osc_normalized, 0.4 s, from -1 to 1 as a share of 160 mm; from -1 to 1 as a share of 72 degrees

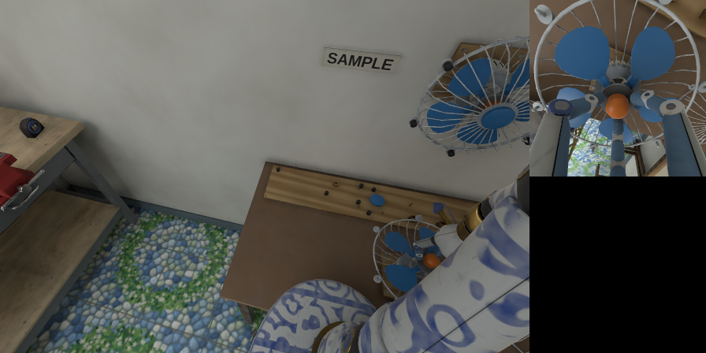R 330 -206 921, 0 0 -100, -16 -99 0, 43, tips 0 -30 147, 25 15 147, -25 15 147. Base. Camera 14 168 1547, 61 14 -78, 23 -97 0

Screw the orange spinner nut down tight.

[-0.001, 0.000, 0.004, -0.003, -0.002, 0.663, 0.39, 0.000, 0.000, 0.000, 0.000, 0.000, 0.000, 0.000, 0.000, 0.000, 0.000, 0.000, 0.000]
